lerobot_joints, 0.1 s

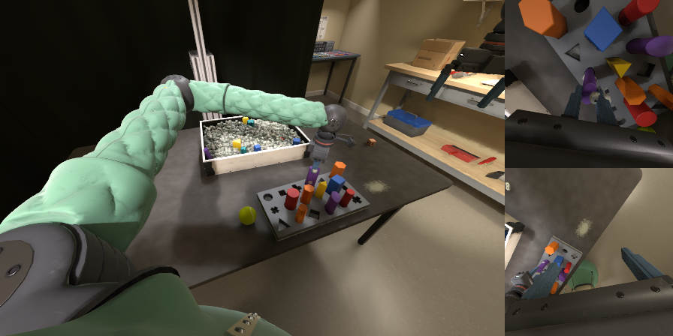R joints 91 44 -65 90 -90 116 -135, 834 -305 399, 0 0 -100, 0 -100 0, 110. L joints 93 31 -96 111 90 -85 -12, 691 10 134, 1 0 -100, -100 3 -1, 24. Torso joints 573. Base. Head 24 42. Camera 140 32 588, 67 31 -68, 41 -91 -1
{"right_j1.pos": 91.4, "right_j2.pos": 44.4, "right_j3.pos": -65.1, "right_j4.pos": 89.6, "right_j5.pos": -89.6, "right_j6.pos": 115.6, "right_j7.pos": -134.6, "right_grip.pos": 100, "left_j1.pos": 93.1, "left_j2.pos": 31.4, "left_j3.pos": -96.3, "left_j4.pos": 111.0, "left_j5.pos": 89.8, "left_j6.pos": -84.5, "left_j7.pos": -12.2, "left_grip.pos": 22, "t1.pos": 573.2, "forward.pos": 0.0, "left.pos": 0.0, "turn_left.pos": 0.0, "pan.pos": 24.2, "tilt.pos": 42.2}

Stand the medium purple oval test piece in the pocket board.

{"right_j1.pos": 91.4, "right_j2.pos": 44.4, "right_j3.pos": -65.1, "right_j4.pos": 89.6, "right_j5.pos": -89.6, "right_j6.pos": 115.6, "right_j7.pos": -134.6, "right_grip.pos": 100, "left_j1.pos": 92.8, "left_j2.pos": 31.4, "left_j3.pos": -96.4, "left_j4.pos": 111.1, "left_j5.pos": 89.4, "left_j6.pos": -84.3, "left_j7.pos": -12.1, "left_grip.pos": 12, "t1.pos": 573.2, "forward.pos": 0.0, "left.pos": 0.1, "turn_left.pos": 0.0, "pan.pos": 24.2, "tilt.pos": 42.1}
